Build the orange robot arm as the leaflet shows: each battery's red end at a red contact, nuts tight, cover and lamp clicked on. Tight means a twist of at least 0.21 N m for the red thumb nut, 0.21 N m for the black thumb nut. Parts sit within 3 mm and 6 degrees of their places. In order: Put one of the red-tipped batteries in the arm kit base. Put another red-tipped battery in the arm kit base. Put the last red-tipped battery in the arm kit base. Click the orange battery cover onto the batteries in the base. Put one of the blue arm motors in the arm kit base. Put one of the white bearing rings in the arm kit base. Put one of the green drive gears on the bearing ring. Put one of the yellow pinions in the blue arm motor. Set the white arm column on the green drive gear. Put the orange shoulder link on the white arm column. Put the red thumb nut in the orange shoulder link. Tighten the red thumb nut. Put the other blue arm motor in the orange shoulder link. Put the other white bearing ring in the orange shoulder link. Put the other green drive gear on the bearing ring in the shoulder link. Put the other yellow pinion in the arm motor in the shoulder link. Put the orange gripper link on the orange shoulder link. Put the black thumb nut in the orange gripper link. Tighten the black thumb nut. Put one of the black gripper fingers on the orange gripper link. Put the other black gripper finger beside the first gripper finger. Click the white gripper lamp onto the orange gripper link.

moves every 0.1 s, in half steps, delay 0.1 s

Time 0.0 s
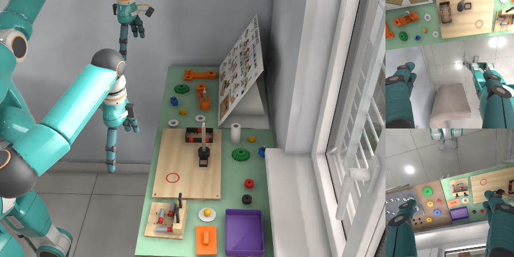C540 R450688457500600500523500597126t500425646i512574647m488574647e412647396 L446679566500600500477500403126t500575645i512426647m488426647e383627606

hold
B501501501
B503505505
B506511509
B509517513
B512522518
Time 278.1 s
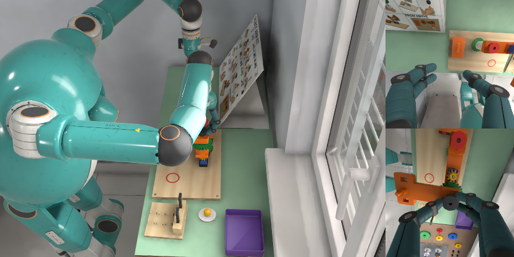C540 R500722511500600500600500505021t500480644i512518646m488519645e483671438 L493712573500600500494500400050t500534645i512467646m488467646e453658636

R500500500500612500500
R502500500500612500500
R502500500500612500500
R502500500500608500500
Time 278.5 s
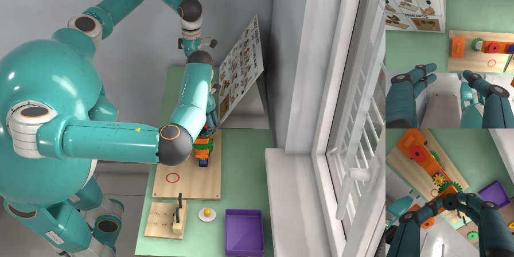C540 R500722511500600500571500429021t500480644i512518646m488519645e483671438 L493712573500600500494500400050t500534645i512467646m488467646e453658636

R502500500500594500500e500496498
R502500498502572500500
R502500498500540500500
R502500498500514500500
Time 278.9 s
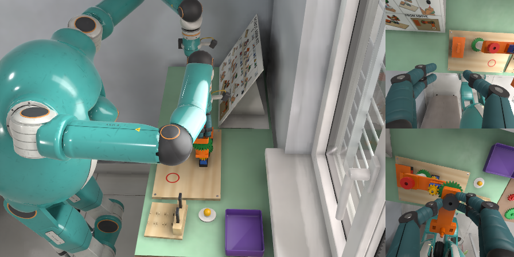C540 R500722511500600500517500401021t500480644i512518646m488519645e483671438 L493712573500600500494500400050t500534645i512467646m488467646e453658636

hold
hold
R500500498t500515495i500489497m500489497 L500468502t500493500i500508500m500508500
R500500498500498500500t500501500i500499500m500499500 L500432502500502500500t500489500i500511500m500512500
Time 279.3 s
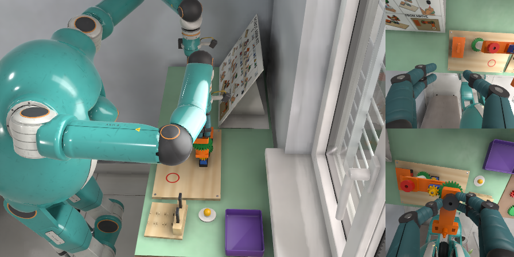C540 R500722511500600500514500401021t500480644i512518646m488519645e483671439 L493712573500600500494500400050t500534645i512467646m488467646e453658636

R500500498500486500500t500499500i500501500m500501500 L498408498500510498500t500489500i500511500m500512500
R500500500500468500500t500498500i500503500m500503500 L495410489502520498500t500489500i500511500m500512500
R500500500500434500500t500497500i500504500m500504500 L482440464503538494500t500495500i500504500m500504500e520478480
R498500500500404500500t500496500i500506500m500506500 L469478436503558492500t500493498i500506498m500506498e531486473
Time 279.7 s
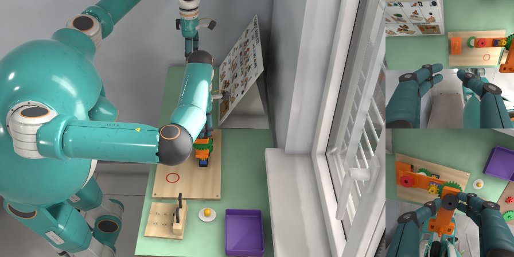C540 R500721511500600500531500405027t500477645i512521646m488521646e483671438 L492693571502600501483501401023t500521645i512480646m488481647e453653634

R498500500500392500500t500494500i500505500m500505500 L462514424501570490500t500498500i500502500m500503500e537504472
R500500500500390500500t500496500i500504500 L462542424499576490500t500497501i500503501m500504501
R500502500500390500500t500498500 L463554428497578490500i500502501
R500500498500388500500m500501500 L465554430497580490500t500498500m500502500
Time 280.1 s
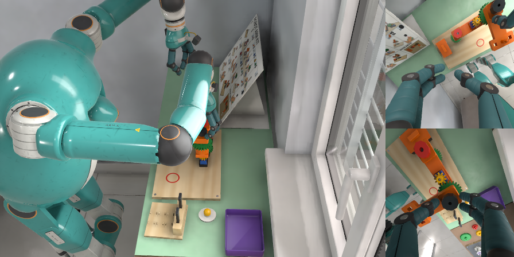C540 R500722511500600500590500456038t500471645i512526646m488526646e483671438 L484698555509600499435505424016t500517645i512483646m488484647e461653628

R500500498500388500500 L465552430495580489500t500487495i500511497m500511496
R500500498500388500500e500494498 L467556430493580491500t500499500i500502500m500501499
R500500498500390500500 L469560432491576493500t500496499i500503499m500504499e531544471
R500498500500388500500 L469564434491570493500t500506503i500496502m500495502
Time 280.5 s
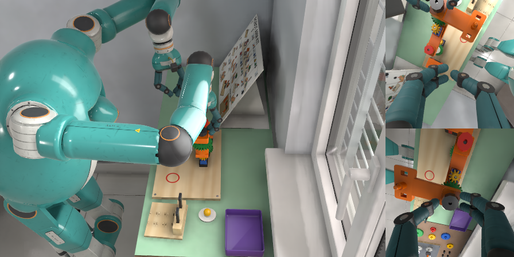C540 R500722510500600500593500537038t500471645i512527646m488527646e483671438 L477710540513598488404509473004t500511644i512489645m488490645e470662622

R500500500500388500500 L475564449492556495500i500497501
R500500500500388500500 L482568464494542497500
R500500500500390500500 L490562481496524498500t500501500i500499500
R500500500500390500500e500494500 L495548491
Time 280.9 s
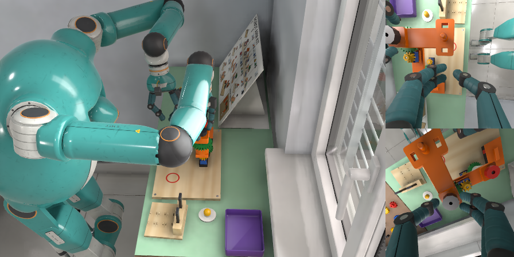C540 R500722510500600500535500594038t500471645i512527646m488527646e483671438 L472724529509597479401512511012t500515646i512486647m488486647e475673616

R502500500500388500500 L495528493498498500500
R502500500500388500500 L495510493498494500500
R500502500500390500500 L495502493500494500500
R500500502500390500500 L495500493500492500500
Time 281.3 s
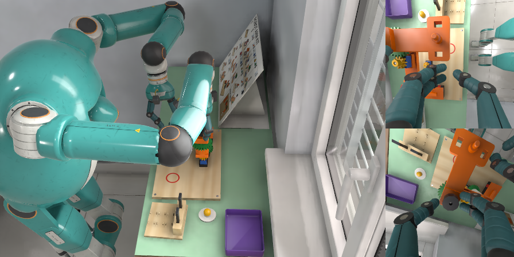C540 R500722510500600500455500589038t500471645i512527646m488527646e483671438 L471729528510597478401513510012t500515645i512486647m488486647e476678615

R500500502500388498500e500496502 L495500493500492500500
R502500502500388498500 L497500494500494500500
R500500500500390500500 L498500496500496500500
R500500500500388500500
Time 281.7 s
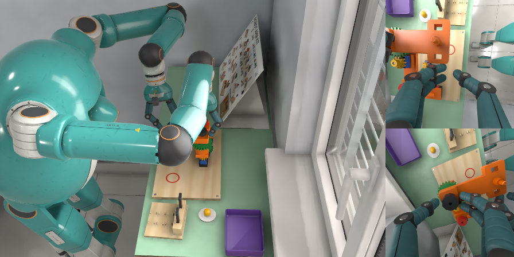C540 R500722511500600500404500526038t500471645i512527646m488527646e483671438 L470729526511597478401513505012t500515645i512486647m488486647e477679612

R500500500500388500500
R500500502498390500500e500494502
R500500502500390500500
R500498502500392500500
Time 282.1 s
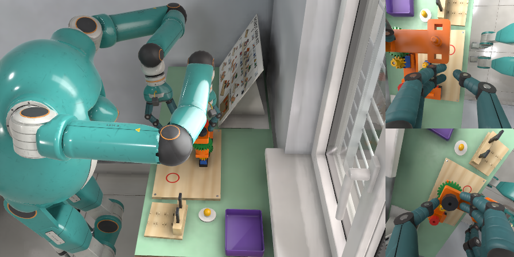C540 R500722511500600500415500447038t500471645i512527646m488527646e483671438 L470729526511597478401513505012t500515645i512486647m488486647e477679612

R500500500500408500500
R500500500500432498500
R500500500500462500500
hold
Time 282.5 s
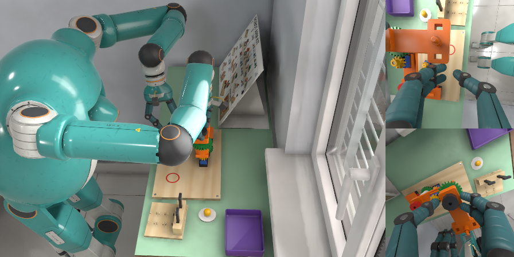C540 R500722511500600500461500408038t500471645i512527646m488527646e483671439 L470729526511597478401513505012t500515645i512486647m488486647e477679612

R500500500500498500500
hold
Rt500504500i500497500m500497500
Rt500511500i500489500m500489500
Rt500511500
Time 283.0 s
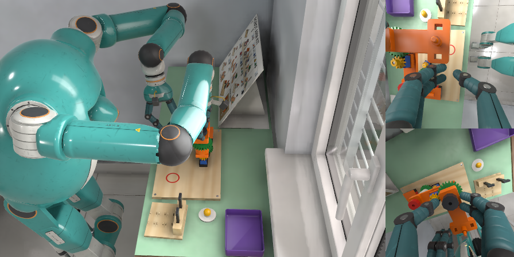C540 R500722511500600500463500407037t500472645i512527646m488526646e483671439 L470729526511597478401513505012t500515645i512486647m488486647e477679612

Rt500503499i500497500m500498500
Rt500512495i500493497m500493497
Rt500522489i500484493m500485493
R500500500500502500500t500528486i500480491m500480491
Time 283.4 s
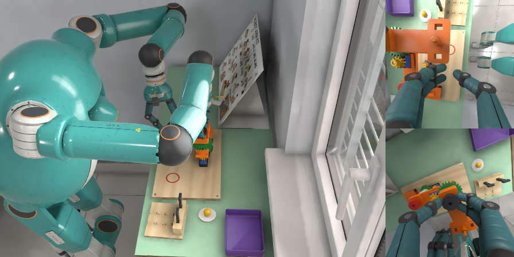C540 R500722511500600500463500407023t500479645i512519646m488520646e483671439 L470729526511597478401513505012t500515645i512486647m488486647e477679612

R500498500500514500500m500481492
R500498500500534500500t500527487i500479492m500479492
R500498498500566500500e500494498
R500498498500596500500t500527487
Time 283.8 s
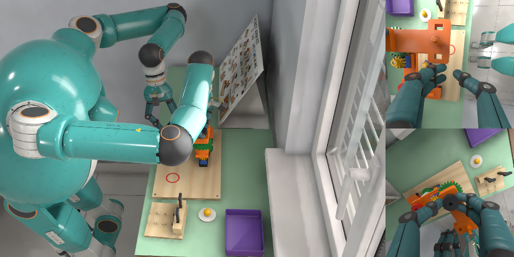C540 R500722511500600500447500415021t500480644i512519645m488519645e483671439 L470729526511597478401513505012t500515645i512486647m488486647e477679612

R500498498500612500500
R500498500500616500500
R498498500500614500500e500496500
R498498500500614500500
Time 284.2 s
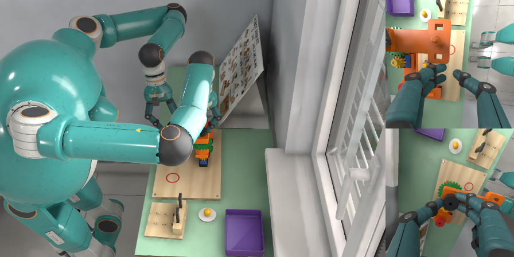C540 R500722511500600500402500481021t500480644i512519646m488519645e483671439 L470729526511597478401513505012t500515645i512486647m488486647e477679612

R498498500500614500500
R500498500500616500500
R500498502500614500500
R498498502500614500500e500494500
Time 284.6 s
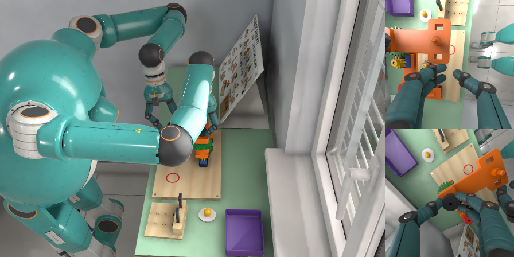C540 R500722510500600500421500562021t500480644i512519646m488519645e483671438 L470729526511597479401513505012t500515645i512486646m488486647e477679612

R498498502500614498500
R498498502500614500500
R498498502500614500500
R498498502500616500500
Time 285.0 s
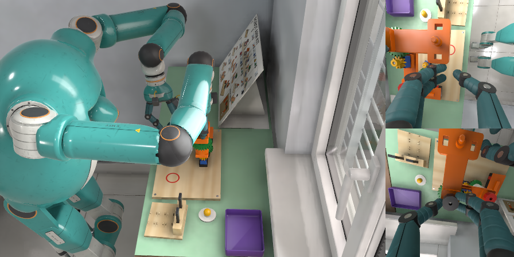C540 R500722510500600500495500600021t500480644i512518646m488519645e483671438 L470729526511597479401513505012t500515645i512486646m488486647e477679612

R498498502500614500500e500496500
R500498502500614500500
R500498502500614500500
R500498502500612500500
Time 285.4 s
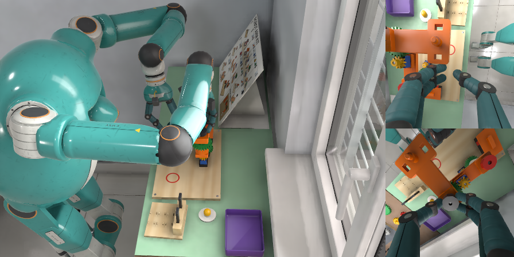C540 R500722511500600500572500570021t500480644i512518646m488519645e483671438 L470729526511597479401513505012t500515645i512486647m488486647e477679612

R500500502500596500500e500496500
R500500500500578500500
R502498500500558500500
R502498500500544500500
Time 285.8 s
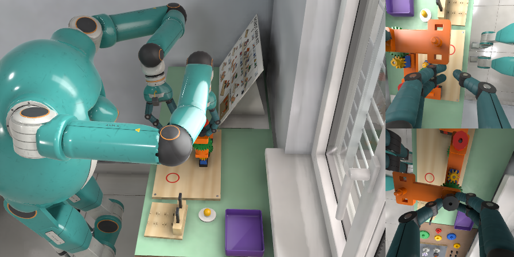C540 R500722511500600500599500512021t500480644i512518646m488519645e483671438 L470729526511597479401513505012t500515645i512486647m488486647e477679612

R502498500500530500500
R502498500500520500500
R502498500500516500500
R502498500500514500500
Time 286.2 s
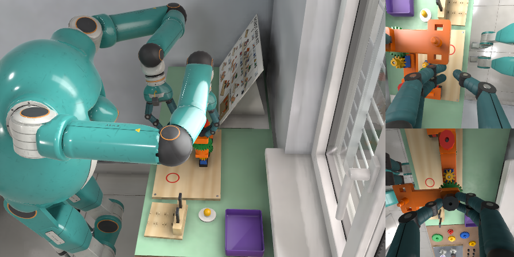C540 R500722511500600500600500492021t500480644i512518646m488519645e483671438 L470729526511597479401513505012t500515645i512486647m488486647e477679612

R502498500500514500500 Li500501500
R502498500500514500500
R502498500500514500500
R502498498500514500500
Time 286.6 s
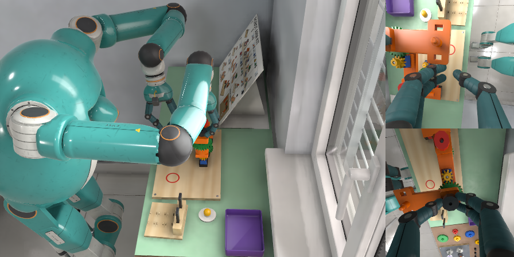C540 R500722511500600500599500483021t500480644i512518646m488519645e483671438 L470729526511597479401513505012t500515645i512486647m488486647e477679612

R500500500500496500500 L500500500
hold
hold
hold
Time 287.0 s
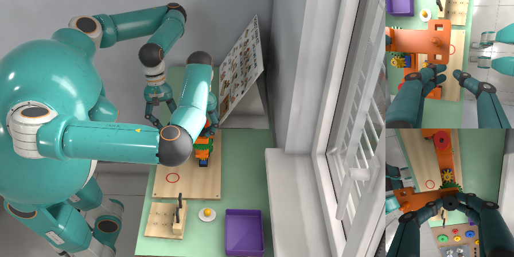C540 R500722511500600500599500484021t500480644i512518646m488519645e483671438 L470729526511597478401513505012t500515645i512486647m488486647e477679612

hold
Rt500514495i500489497m500489497
Rt500499500i500499500m500499500
Rt500499500i500501500m500501500
Rt500498500i500503500m500503500
Rt500497500i500504500m500504500
Rt500495500i500507500m500506500
Rt500494500i500506500
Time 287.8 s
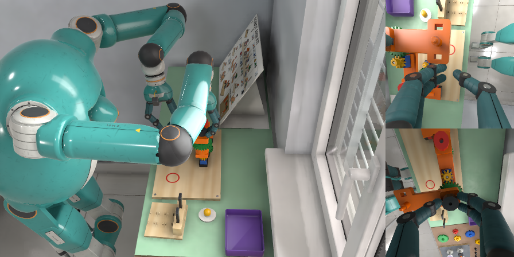C540 R500722511500600500599500484029t500476645i512522646m488523646e483671438 L470729526511597478401513505011t500515645i512486647m488486647e477679612

Rt500496500m500504500
hold
Rt500499501
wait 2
R498484496500498500500 L504500504500504500500
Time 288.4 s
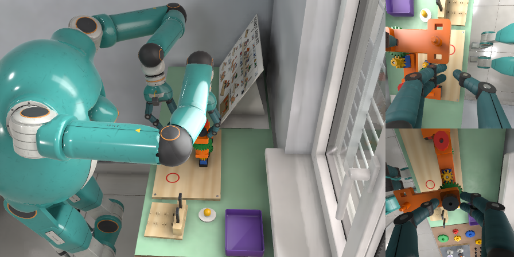C540 R500722511500600500599500483040t500471646i512527646m488527646e483671438 L470729526511597478401513505011t500515645i512486647m488486647e477679612

R495454487500496500500 L509500513500512500500
R488450464500480500500 L515494528502510500500
R473478433500454500500 L521484547504498502500
R463510414500432500500 L529476563508484505500
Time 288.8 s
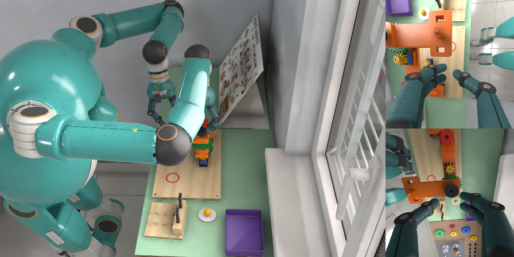C540 R498714505500600500600500495040t500471646i512527646m488527646e482668435 L473728531510597479401512510011t500515645i512486647m488486647e475678616

R463528414500420498500 L538470578512474505500
R467540418500416498500 L541466587513466507500
R468546422500414500500e458520419 L541464587513462509500
R471556431500416500500 L541464583513462509500
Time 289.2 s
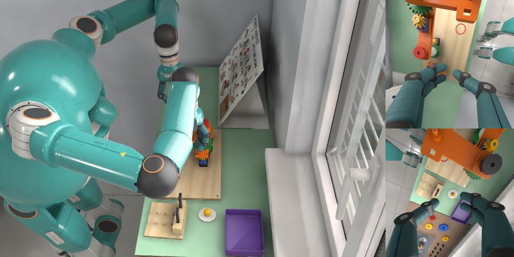C540 R490721487502600501585498552040t500471646i512527646m488527646e476672416 L481722548508599488401507490011t500515645i512486647m488486647e465669628

R474572439500420500500 L544466581513462509500
R481580456500434500500 L540472575511468509500
R489580475500458500500 L533476564507476509500
R493570489500478500500 L527480551505482507500
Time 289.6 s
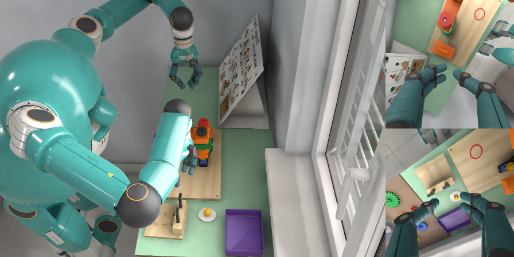C540 R485736475501600502547497588040t500471646i512527646m488527646e467679402 L489715565503600498406502465011t500515645i512486647m488486647e457663634

R496556498 L522484541504488502500
R498536500 L514490524502494500500
L507496511
L502500502
